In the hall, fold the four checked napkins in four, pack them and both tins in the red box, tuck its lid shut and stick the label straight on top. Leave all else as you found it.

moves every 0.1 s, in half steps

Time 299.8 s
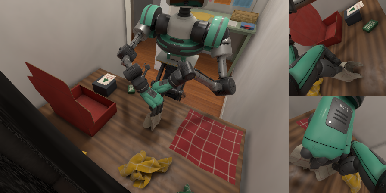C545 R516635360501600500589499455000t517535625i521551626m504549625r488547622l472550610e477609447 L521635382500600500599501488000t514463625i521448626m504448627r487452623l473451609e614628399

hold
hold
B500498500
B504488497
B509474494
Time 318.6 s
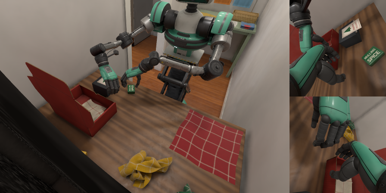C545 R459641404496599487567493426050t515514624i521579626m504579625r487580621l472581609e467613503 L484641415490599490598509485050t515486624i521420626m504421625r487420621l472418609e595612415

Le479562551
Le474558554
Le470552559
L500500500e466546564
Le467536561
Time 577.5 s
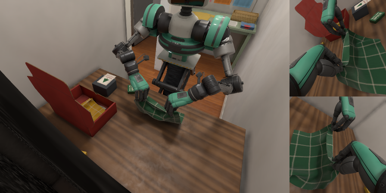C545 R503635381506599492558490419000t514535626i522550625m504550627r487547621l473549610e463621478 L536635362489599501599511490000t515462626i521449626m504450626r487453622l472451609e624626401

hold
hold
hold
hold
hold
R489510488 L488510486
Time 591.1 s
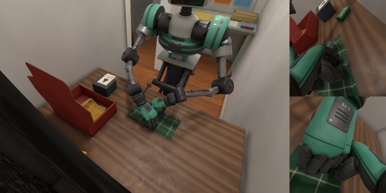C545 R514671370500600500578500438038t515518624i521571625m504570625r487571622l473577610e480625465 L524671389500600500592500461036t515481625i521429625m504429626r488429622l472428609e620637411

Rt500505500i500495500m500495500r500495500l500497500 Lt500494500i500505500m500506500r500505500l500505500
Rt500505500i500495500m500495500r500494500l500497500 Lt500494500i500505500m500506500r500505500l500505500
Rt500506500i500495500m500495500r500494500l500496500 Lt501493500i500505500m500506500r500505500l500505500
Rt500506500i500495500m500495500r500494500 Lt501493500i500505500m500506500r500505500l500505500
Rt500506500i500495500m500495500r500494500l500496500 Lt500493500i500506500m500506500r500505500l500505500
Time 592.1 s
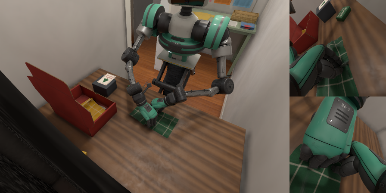C545 R514671370500600500578500438010t516530625i521556626m504555625r487553622l472563610e480625465 L524671389499600500592500461005t514465625i521444626m504446626r488445622l472444609e620637411

Rt499507500i500494500m500495500r500494499l500494500 Lt501496500i500506500m500506500r500505500l500506500
Rt499507500i500493499m500495500l500494500 Lt501498499i500507498m500507499r500505500l501505500
Rt499504499m500497500l500493500 Lt501495499m501503499r500505500
Rt500510497i500493498m500497499l500492499 Lt501488497i500505498m501504498
Rt500515496i499491497m501497499 Lt502483496i500504499m501504498
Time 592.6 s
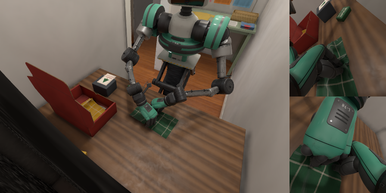C545 R514671370500600500578500438003t516533625i521552626m504549625r487547621l472552610e480625465 L524671389499600500592501461001t514466626i521451625m504450626r487452622l473451609e620637411

R497502499t500516495i499490496m501497498 L501500502t502482495i499505498
R497496499i499491497 L501494502t502482495m500505498
R497490499 L500488500
R497484499 L500484500i500508497
R498482501 L500482500
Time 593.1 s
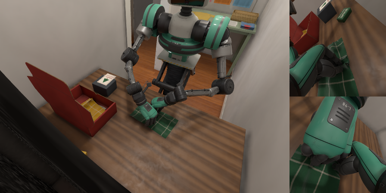C545 R514669370500600500578500438000t516536625i521551626m505549625r487547621l472549609e479624465 L524669389500600500592500461000t514462625i521448626m503450627r487452622l473451609e620636410

R500480500e491490497 L501482502m501505497
R500474500 L501476502
R500466500 L500468500
R499460498 L500460500
R500458500 L501458502
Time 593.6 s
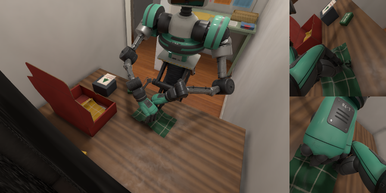C545 R514661370500600500578500438000t516536625i521551626m505549625r487547621l472549609e477622464 L524662389500600500592500461000t514462625i522448626m504450626r487452622l473451609e619635408

R500470500 L501470502
R500486500 L501486502
R500496500
hold
hold
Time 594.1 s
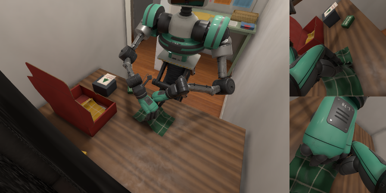C545 R514658370500600500578500438000t516536625i521551626m505549625r487547621l472549609e476621464 L524658389500600500592500461000t514462625i522448626m504450626r487452622l473451609e619634407

R500482500 L500482500
R498464501 L502464499
R497454499 L502454499
R498456501 L503456501
R500454500 L501456502
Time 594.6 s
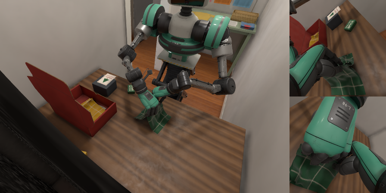C545 R514648370500600500578500438000t516536625i521551626m505549625r487547621l472549609e475618463 L524648389500600500592500461000t514462625i522448626m504450626r487452622l473451609e617632405

R498456501 L501456502
R499456498 L501456502
R497454499 L501456502
R498454501 L501454502
R498458501t500513496 L501458502
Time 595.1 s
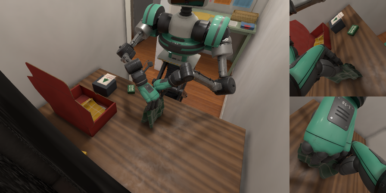C545 R513637370500600500578500438000t516536625i521551626m505549625r487547621l472549609e474614461 L524636389500600500592500461000t514462625i522448626m504449626r487451623l473451609e615628401

R500474500 L503474501
R500490500
hold
hold
hold
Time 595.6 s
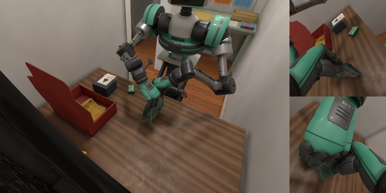C545 R513634370500600500578500438000t516536625i521551626m505549625r487547621l472549609e474612460 L524634389500600500592500461000t514462625i522448626m504449626r487451623l473451609e614627400

hold
hold
hold
hold
hold
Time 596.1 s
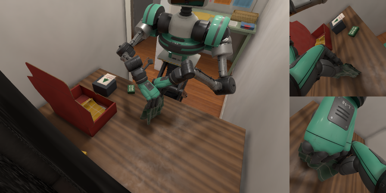C545 R513634370500600500578500438000t516536625i521551626m505549625r487547621l472549609e474612460 L524634389500600500592500461000t514462625i522448626m504449626r487451623l473451609e614627400

hold
hold
B503494500
B510483499
L494502502 B517469499
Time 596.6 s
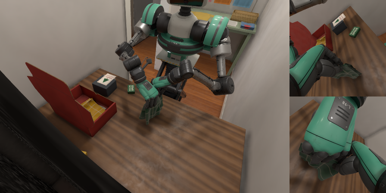C545 R510634370499600500578501438000t516536625i521551626m505549625r487547621l472549609e470612460 L520634389499600500592501461000t514462625i522448626m504449626r487451623l473451609e610627400

B522458498
B526452498
B526452498
B523457499
R506498498 B518466499
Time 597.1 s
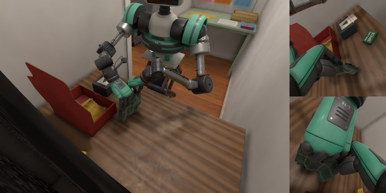C545 R480635372500600500578500437000t516536625i521551626m505549625r487547621l472549609e444612462 L491635390500600500592500461000t514462625i522448626m504449626r487451623l473451609e583627401

B512479499
hold
hold
hold
hold
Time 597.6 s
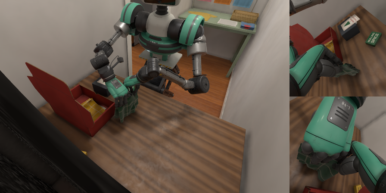C545 R477634372499600500578500437000t516536625i521551626m505549625r487547621l472549609e438612462 L488634390499600500592500460000t514462625i522448626m504449626r487451623l473451609e577627401

hold
hold
hold
hold
hold
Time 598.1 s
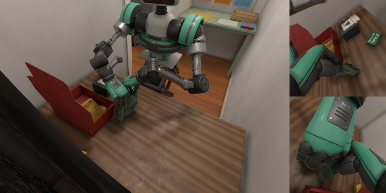C545 R476634372500600500578500437000t516536625i521551626m505549625r487547621l472549609e437612462 L487634391500600500592500460000t514462625i522448626m504449626r487451623l473451609e577627401

hold
R498500501 L498500501
hold
hold
hold
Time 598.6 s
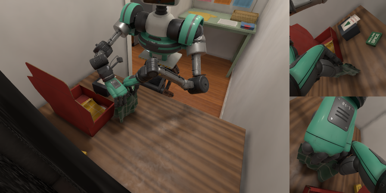C545 R476634372500600500578500437000t516536625i521551626m505549625r487547621l472549609e437612462 L487634391500600500592500460000t514462625i522448626m504449626r487451623l473451609e577627401

hold
hold
R487498485498500501500 L488498486498500501500
R474496469497500502500 L477496470497500502500
R468494461495500503500 L471494464494500502500
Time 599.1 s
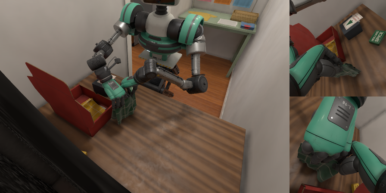C545 R473634368499600498578500437000t516536625i521551626m505549625r487547621l472549609e438611460 L484634387499600498592500460000t514462625i522448626m504449626r487451623l473451609e575626400

R470494463495500503500 L470494463494498502500
R470494463495500503500 L471494464494498502500
R468494464495500503500 L471494464495498503500
R470494463495498503500 L471494464495500503500
R470494463495498506500 L471496464494500502500
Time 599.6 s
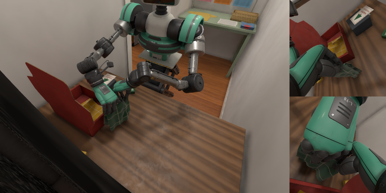C545 R465633358496600495578500438000t516536625i521551626m505549625r487547621l472549609e442604455 L476633377497600494592500461000t514462625i522448626m504449626r487451623l473451609e567622397

R470496463495500506500 L471496464494498502500
R467496467495500503500 L470496467494498502500
R465498488497500502500 L468498488
R462502509497500502500 L464504508497500502500
R458508519 L460506520
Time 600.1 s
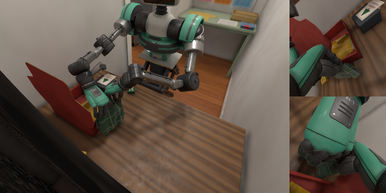C545 R456633354493599491578500438000t516536625i521551626m505549625r487547621l472549609e444599452 L467633373496599490592500461000t514462625i522448626m504449626r487451623l473451609e560619396

R459508521498500501500 L461506522
R461506522498500501500 L461506522498498501500
R461506522 L461506522497498502500
R460508520498500501500 L461506522
R460506520 L461506522
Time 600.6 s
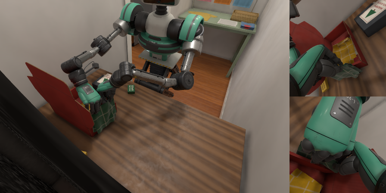C545 R446635359493599490578499438000t516536625i521551626m505549625r487547621l472549609e437602457 L457635378495599489592500462000t514462625i522448626m504449626r487451623l473451609e553619398

R460506523499500503500 L461504522498500501500e478490500
R460508523 L461506522e483484497
R461508522 L463506520498500501500e480486499
R463508520498500501500 L463508520
R468516520 L466516521498500501500
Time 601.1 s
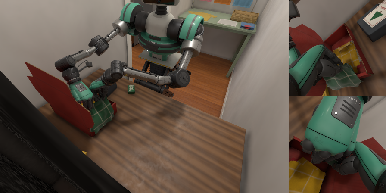C545 R436637364491599489578500438000t516536625i521551626m505549625r487547621l472549609e432604462 L447637383495599488592500461000t514462625i522448626m504449626r487451623l473451609e547616399

R469524519 L472524519
R474530518 L475528520
R474530518 L475528517
R475530520 L475528520
R475530520 L475530520
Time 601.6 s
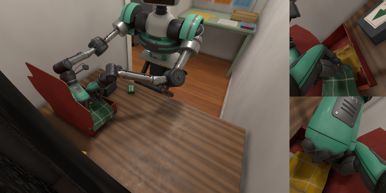C545 R429644369491599489578500438000t516536625i521551626m505549625r487547621l472549609e430608466 L440644388495599488592500461000t514462625i522448626m504449626r487451623l473451609e542617402

R475530520 L475530520
R475528517 L478528517
R484518511 L486518512
hold
hold
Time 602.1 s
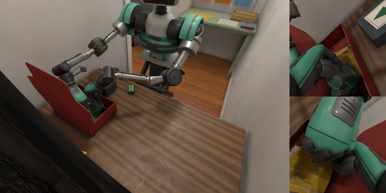C545 R424649371491599489578500438000t516536625i521551626m505549625r487547621l472549609e428610469 L436649391495599487592500461000t514462625i522448626m504449626r487450623l473451609e539618405

hold
hold
hold
hold
R492506506 L492506506
R484512511 L484512511
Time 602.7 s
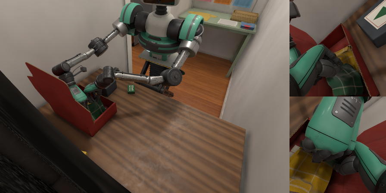C545 R424649372491599489578500438000t516536625i521551626m505549625r487547621l472549609e428610469 L435650391494599488592500461000t514462625i522448626m504449626r487451623l473451609e538618405

R479516515 L479514515
R477514513 L479514515
R477514513e490496510 L479514515
R479514515 L479514515e486490505
R479516515 L479514515e487484499
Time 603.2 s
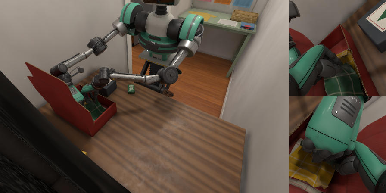C545 R418653375491599489578500438000t516536625i521551626m505549625r487547621l472549609e426610472 L430654394495599488592500461000t514462625i522448626m504449626r487450623l473451609e534617407

R479516515 L479514515e488482496
R477514513 L477514516e486482497
R476514514 L477514516e483480500
R477514516 L475514517e481480504
R475514517 L475512517e480480506
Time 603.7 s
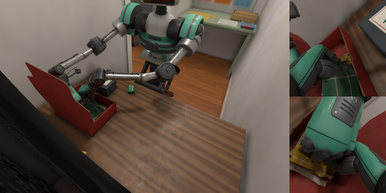C545 R412657379491599489578500438000t516536625i521551626m505549625r487547621l472549609e425611474 L423658398495599487592500461000t514462625i522448626m504449626r487451623l473451609e529612407

R477514516 L477514516e478480507
R479512515 L477512516e480480509
R485510510
L496502505
hold
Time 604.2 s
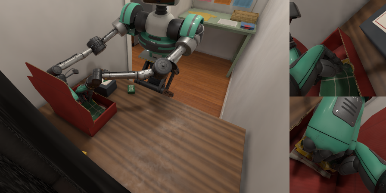C545 R407660382491599489578500438000t516536625i521551626m505549625r487547621l472549609e424611475 L419660401495599487592500461000t514462625i522448626m504449626r487451623l473451609e525608409

L501500502
Rm500497499r500501501 Ll499500500
Rt499505498i500501500m499505501r499509502l498507502 Lt501495498i499499500m500497499r500494500l498493501
Rt499489500i501517502m499518502r499520502l497519503 Lt501512500i500483501m500482501r499481500l497478502
Rt499479499i500527500m500530501r499528501l501530500 Lt501524500i499473500m500474500r500473499l500471500
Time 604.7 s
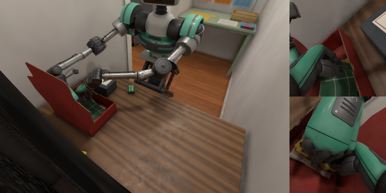C545 R407660382491599489578500437005t516535624i521553626m504556626r486556623l470558611e424611475 L419660401495599487592500461004t515463625i521444627m504443626r487443623l470442611e525608409

Rt499478500i500526500m500521499r500524499 Lt500524500r501481499l501479499
Rt500487500i500516498m500512498r502513498 Li500487498m500488498
Rt500495500i500507498m500505499r501506498l501506499 Lm500494499r501494499l501494499
hold
Li500499500
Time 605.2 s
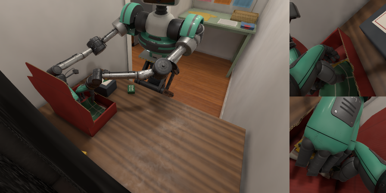C545 R407660381491599489578500438052t515513624i521580625m504580625r487580621l472583609e424611475 L419660401495599487592500461051t515486625i521420625m504420625r488421622l472418610e525608409

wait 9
R501498502
hold
hold
hold
R500486500 L500486500
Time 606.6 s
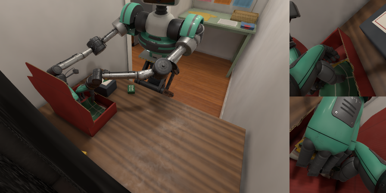C545 R408660382491599489578500438052t515513624i521580625m504580625r487581621l472583609e424611475 L419660401495599487592500461052t515487625i521420625m504420625r488420621l472418609e525608409

R500474500 L500474500e502484489
R500468500 L500468500e503478486
R503470501 L500470500e503478486
R500470500 L500470500e502480489
R500470500 L503470498500498500500e505480487
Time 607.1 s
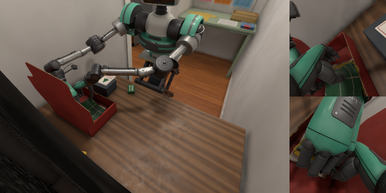C545 R408652382491599489578500438052t515513624i521580625m504580625r487581621l472583609e423609476 L419652401495599487592500462052t515487625i521420625m504420625r488420621l472418609e526603406

R505470497501502497500 L518468490501494502500e524482471
R511468495499504496500 L534468482504488502500e543490461
R514468493498504494500 L542468476505484504500
R514468493499504496500 L543468478505484504500
R514470493499504496500 L543468478507484503500
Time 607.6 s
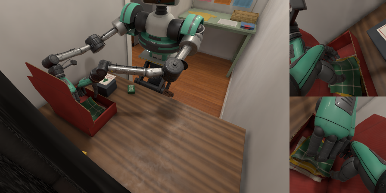C545 R411644380495599489576497435052t515513624i521580625m504580625r487581621l472583609e422608475 L428644396493599489596504473052t515487625i521420625m504419625r488420621l472418609e536601397

R513470494498506494500 L543468478507484503500
R513470494498506494500 L542470476505484504500
R511472495499504496500 L540472477504484502500
R508482497 L526482485503490501500
R504492499 L509492496
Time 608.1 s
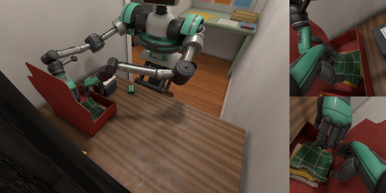C545 R413638379498599488574493433052t515513624i521580625m504580625r487581621l472583609e422607475 L437638391492599492599507485052t515487625i521420625m504420625r488420621l472418609e548601391

hold
R498500501
hold
hold
B497502500
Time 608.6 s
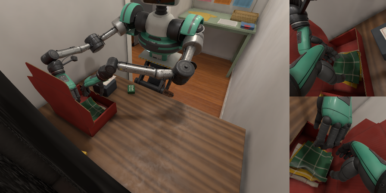C545 R413638379498599488574493433052t515513624i521580625m504580625r487581621l472583609e422607475 L437638391492599492599507485052t515487625i521420625m504419625r488420621l472418609e548601391

B489507500
B477515501
B466522501
R513490505498500501500 B458527501
B456528501
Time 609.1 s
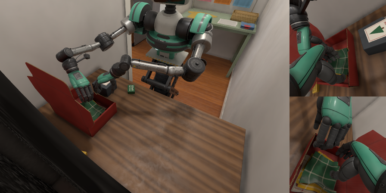C545 R431638387498599488574493433052t515513624i521580625m504580625r487581621l472583609e436607482 L454638399492599492599507485052t515487625i521420625m504419625r488420621l472418609e562601399

B457527501
B463524501
R493504497 B471519501
B483511501
hold
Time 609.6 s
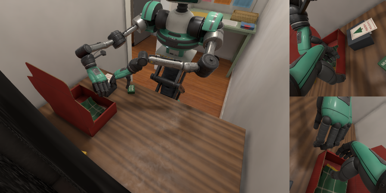C545 R448637395498599487574493433052t515513624i521580625m504580625r487581621l472583609e454607490 L471637407492599492599507486052t515487625i521420625m504420625r488420621l472418609e581601408

hold
hold
hold
hold
hold
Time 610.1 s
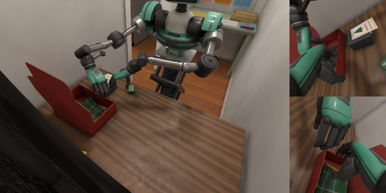C545 R447638394498599488574493433052t515513624i521580625m504580625r487581621l472583609e455607490 L470638407492599492599507486052t515487625i521420625m504419625r488420621l472418609e581601408

hold
hold
hold
hold
hold
